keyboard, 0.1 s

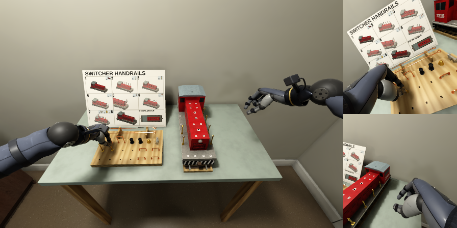R 310 363 452, -50 86 7, -2 -9 100, 4, tips 15 32 125, 16 60 125, 6 43 74, -10 40 66, -21 39 59. L -268 497 387, 17 98 5, 11 3 -99, 0, tips 15 -39 125, 17 -51 126, 7 -44 67, -10 -41 60, -21 -40 54. Base. Camera 1376, 0 65 76, 100 0 0

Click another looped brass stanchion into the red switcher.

L> r4
